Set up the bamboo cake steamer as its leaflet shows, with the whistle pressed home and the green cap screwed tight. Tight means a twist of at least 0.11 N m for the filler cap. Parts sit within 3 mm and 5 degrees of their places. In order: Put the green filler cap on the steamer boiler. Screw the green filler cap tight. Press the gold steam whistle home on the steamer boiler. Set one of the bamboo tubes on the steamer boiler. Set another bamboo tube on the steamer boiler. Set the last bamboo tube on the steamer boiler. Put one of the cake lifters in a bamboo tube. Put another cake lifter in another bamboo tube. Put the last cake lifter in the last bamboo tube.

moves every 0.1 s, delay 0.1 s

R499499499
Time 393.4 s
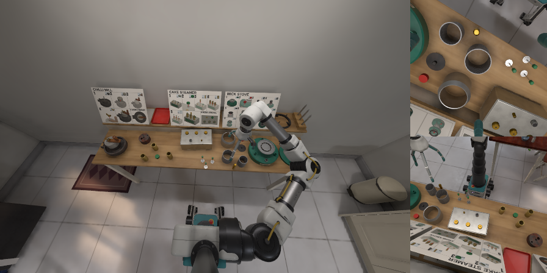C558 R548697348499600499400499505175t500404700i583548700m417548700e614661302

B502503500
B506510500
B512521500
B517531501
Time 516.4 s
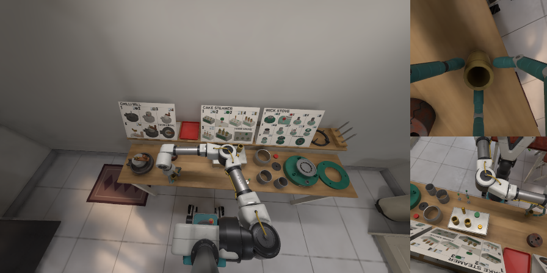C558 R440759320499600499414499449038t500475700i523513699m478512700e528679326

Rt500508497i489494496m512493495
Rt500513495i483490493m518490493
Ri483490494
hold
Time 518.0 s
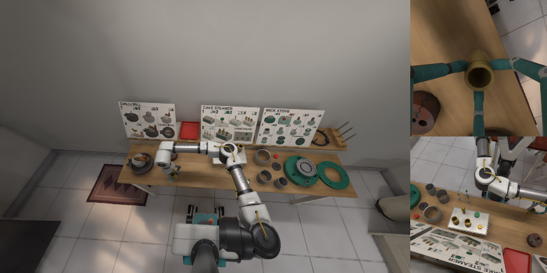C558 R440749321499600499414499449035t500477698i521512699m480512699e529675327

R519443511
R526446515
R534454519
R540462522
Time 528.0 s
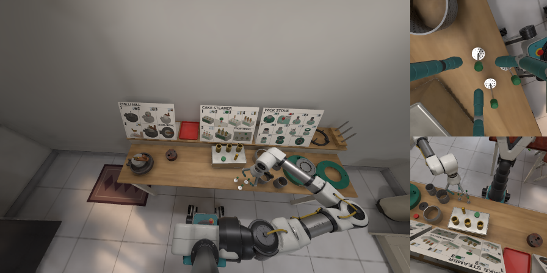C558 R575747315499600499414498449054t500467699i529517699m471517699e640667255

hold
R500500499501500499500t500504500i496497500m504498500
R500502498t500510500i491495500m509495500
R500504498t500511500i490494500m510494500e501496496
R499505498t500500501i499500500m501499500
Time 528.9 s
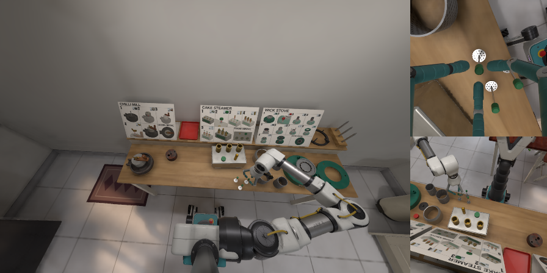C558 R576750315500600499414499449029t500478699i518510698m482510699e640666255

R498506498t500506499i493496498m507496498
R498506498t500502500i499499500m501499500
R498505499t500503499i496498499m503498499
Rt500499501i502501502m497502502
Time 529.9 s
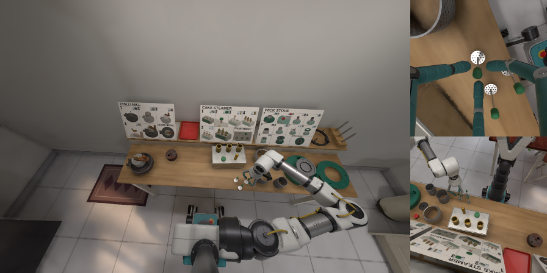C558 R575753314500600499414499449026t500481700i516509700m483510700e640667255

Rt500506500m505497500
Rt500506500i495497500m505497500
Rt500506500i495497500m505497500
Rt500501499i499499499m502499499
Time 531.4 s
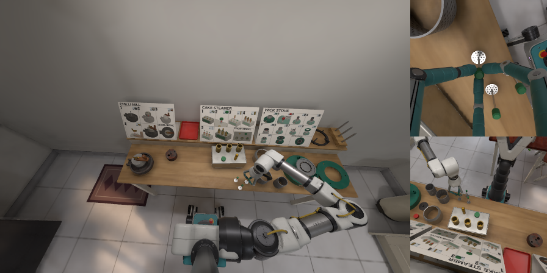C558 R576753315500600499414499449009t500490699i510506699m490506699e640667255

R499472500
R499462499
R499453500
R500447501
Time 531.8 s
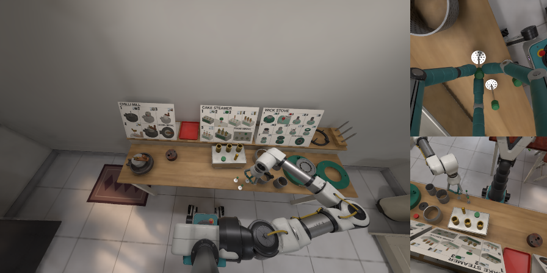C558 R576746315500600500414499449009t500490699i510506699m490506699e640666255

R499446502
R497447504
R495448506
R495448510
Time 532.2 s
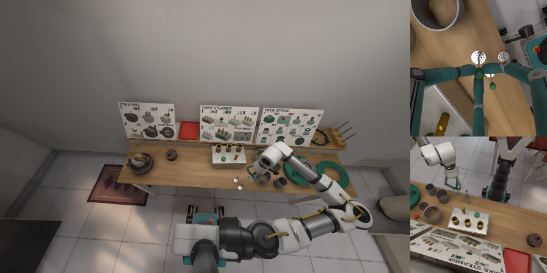C558 R576729316500600500414500449009t500490699i510506699m490506699e640663256

R495448517e495488520
R495451524
R492455530
R490461534499500500500
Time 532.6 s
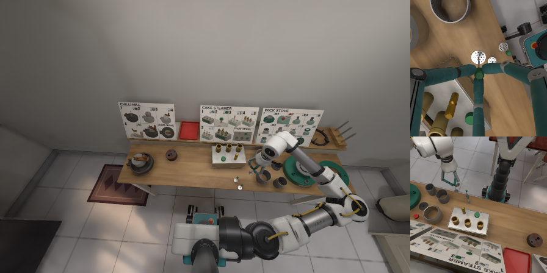C558 R574713322499600500414499449009t500490699i510506699m490506699e638660264

R490467539
R490473544500500501500
R489480547e482489535
R487485549e481484533
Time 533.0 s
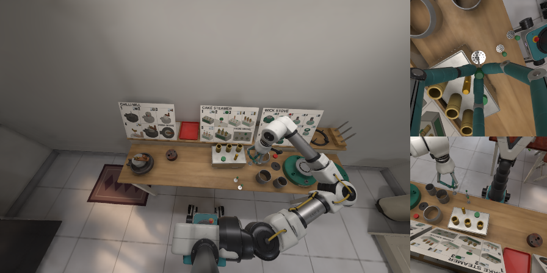C558 R572702334499600498414498449009t500490699i510506699m490506699e633657277

R486490550
R485494551
R486500550
R487504549
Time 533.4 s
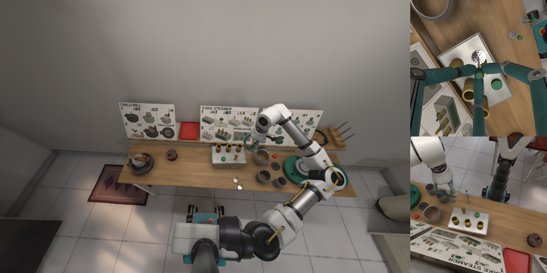C558 R568699351498600498414498449009t500490699i510506699m490506699e625654290

R489511543
R490517535501500500500e484503519
R493521523
R496520513
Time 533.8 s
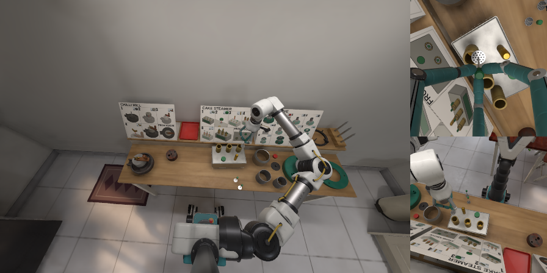C558 R564702366498600498414497449009t500490699i510506699m490506699e618654299

R498513505
hold
hold
hold
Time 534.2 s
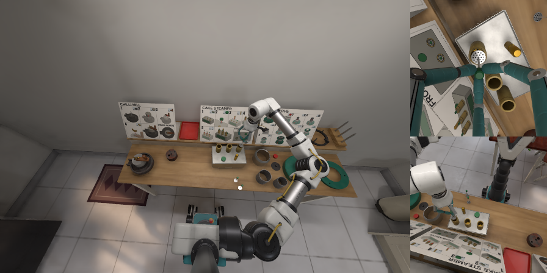C558 R563707369498600499414498449009t500490699i510506699m490506699e616655300

hold
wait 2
Rt500508498i487493495m513494495
R498499498
hold
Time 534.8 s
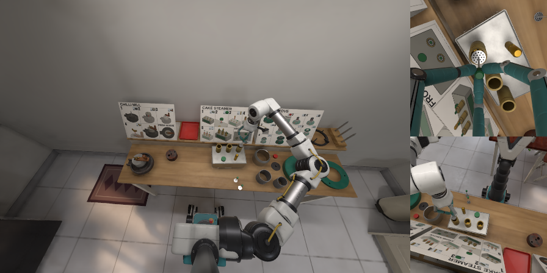C558 R563707369498600499414498449009t500490699i510506699m490506699e617655300

hold
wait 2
R498499501500500499500
R498500503
R497502503
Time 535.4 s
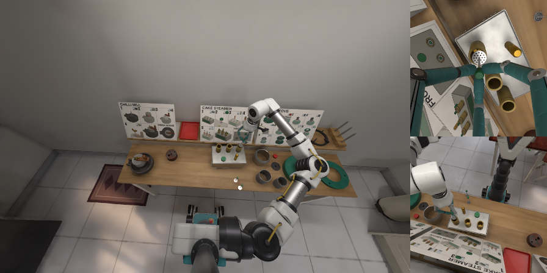C558 R563708370498600499414498449009t500490699i510506699m490506699e616655300

R497503502501500499500
R498504501
R498504500
R498504500
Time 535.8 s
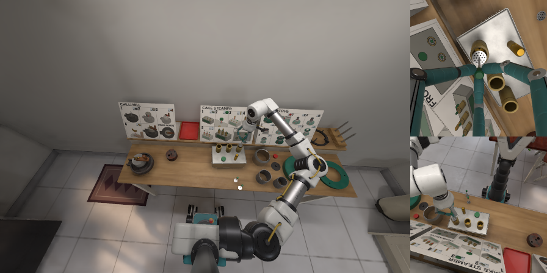C558 R563709371499600499414499449009t500490699i510506699m490506699e616655301

R499504500
R499504500
R499504500
R499504500
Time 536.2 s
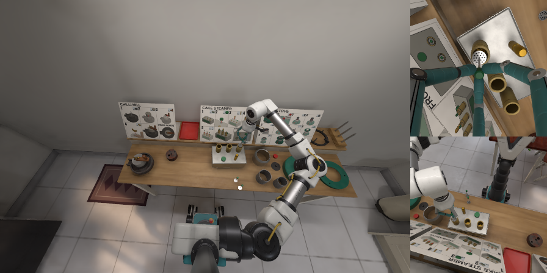C558 R563711371499600500414499449009t500490699i510506699m490506699e616656301

R498505499
R498505499
R498506498
R499506498
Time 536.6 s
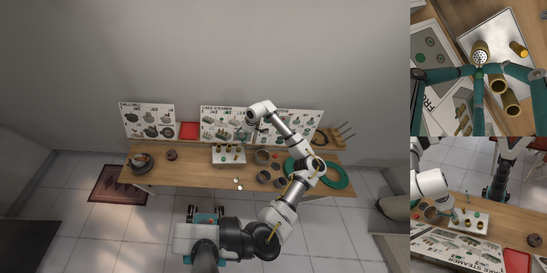C558 R563713371499600500414499449009t500490699i510506699m490506699e616657301

R499506498
R498506498
R498507499
R498507499
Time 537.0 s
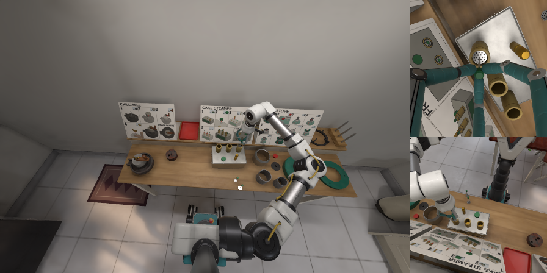C558 R562715371499600500414499449009t500490699i510506699m490506699e616658301

R499507500
R499507499
R499507499
R499507499
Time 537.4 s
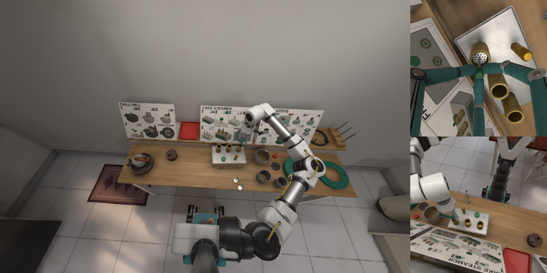C558 R562718371499600500414499449009t500490699i510506699m490506699e616659301

R498507499
R498506499
R498506499i487494495m512493495
R499506499
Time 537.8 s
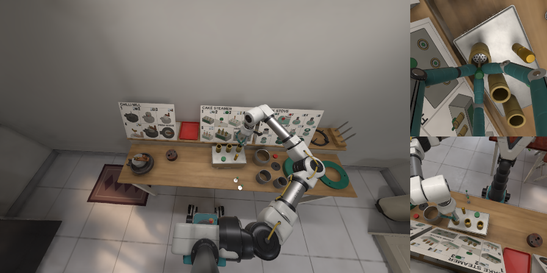C558 R562721371499600500414499449009t500490699i510506699m490506699e616660301

R499506500
R499505500
R499505499
R499506499
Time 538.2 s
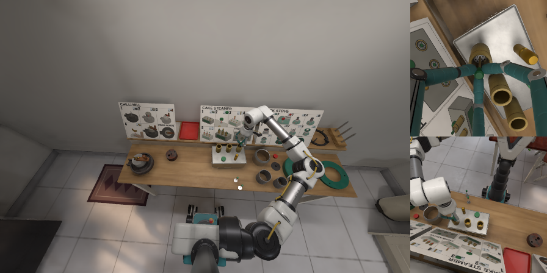C558 R562723371499600500414499449009t500490699i510506699m490506699e616661301

R499506499
R499505499
R499504499
R499503499
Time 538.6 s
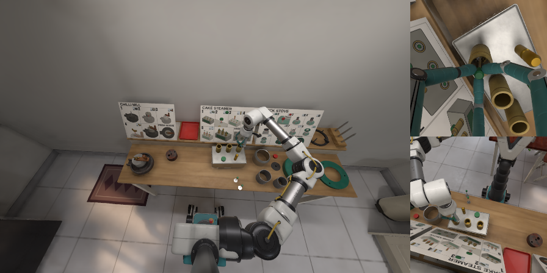C558 R562725371499600500414499449009t500490699i510506699m490506699e616662300

R499503499
R498504499
R498504499
R499498499
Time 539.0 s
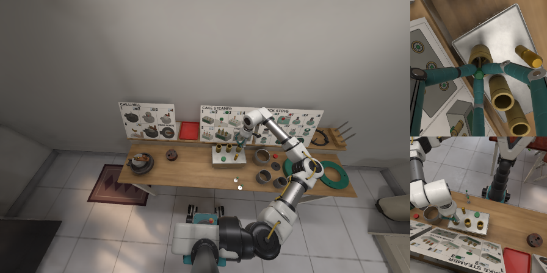C558 R562726371499600500414499449009t500490699i510506699m490506699e617663301

hold
hold
hold
hold
hold
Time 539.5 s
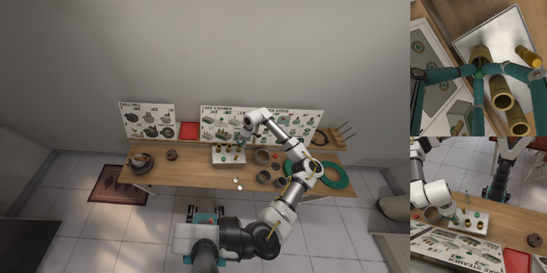C558 R563726371499600500414499449009t500490699i510506699m490506699e617663300

R499499497
R499498496
R499498495
R498498496
R498498497
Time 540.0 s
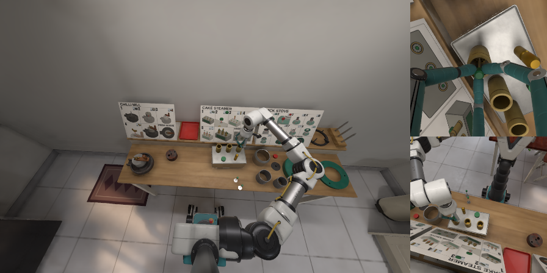C558 R563726370499600500414499449009t500490699i510506699m490506699e617662300

hold
Rt501509497
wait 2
Rt500504499i494496498m506497498
Rt500499500i500499500m500500501
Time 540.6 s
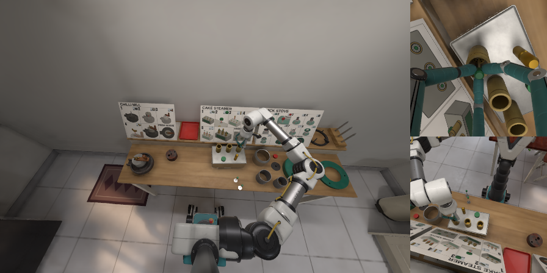C558 R562726370499600500414499449009t500490699i510506699m490506699e617663300

Ri501500500m499500500
Rt500499500i501501500m499501500
Rt500498500i501501500m498501499
Rt500497500i502502500
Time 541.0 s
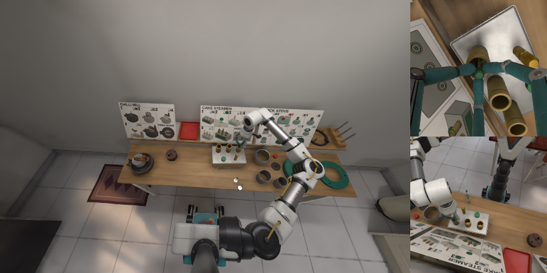C558 R562726370499600500414499449014t500488700i512507700m488507700e617662300

Rt500491500i507504500m493504500
Ri506503500
Ri504502500
Rm499501500
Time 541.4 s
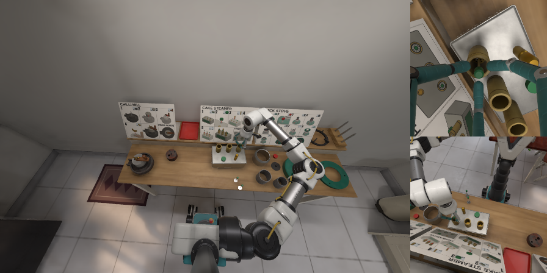C558 R562726370499600500414499449029t500479700i518510700m482510700e617662300

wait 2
R499491498
R499481498
R498468496
R496460492
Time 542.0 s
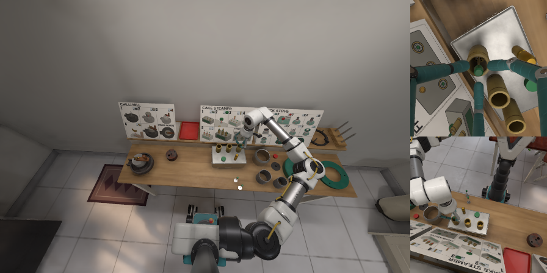C558 R562723370499600500414499449030t500479700i518510700m481511700e617662300

R495460478
R494466464
R494481451
R493495445
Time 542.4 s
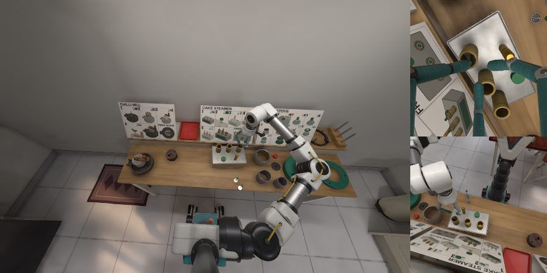C558 R561711362499600500414500449030t500479700i518510700m481511700e619657298

R493509442
R493517441498500500500
R493523444
R494528447e518509472
